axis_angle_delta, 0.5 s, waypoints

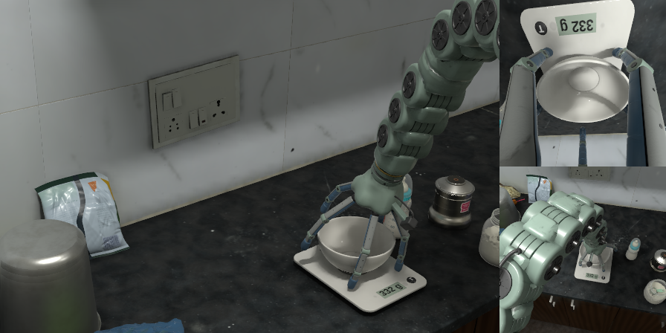R 606 -150 60, 34 -3 -94, 81 52 28, 182, tips 0 -98 191, 92 -30 192, 57 78 191, -57 78 192, -92 -30 192. Camera -272 813 884, 70 -55 -46, -61 -79 4

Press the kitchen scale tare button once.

position: -0.4 0.1 1.4; gripper: 18.1; thumb: 0.0 0.1 0.0; index: 0.0 0.1 0.0; middle: 0.0 0.0 0.0; ring: 0.0 0.0 0.0; little: 0.0 0.0 0.0
